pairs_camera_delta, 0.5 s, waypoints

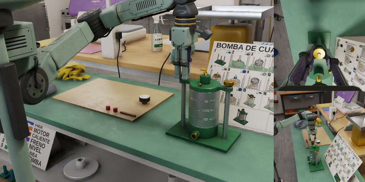R 153 -62 941, 4 93 36, 59 -31 75, 27. Base. Camera 495, -4 -93 -36

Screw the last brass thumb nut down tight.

position x=+1 y=+0 z=+1 rotation rx=+2.5 ry=+63.3 rz=+24.2 grip=-11 | base forward=+0 left=+0 turn_left=+0.0
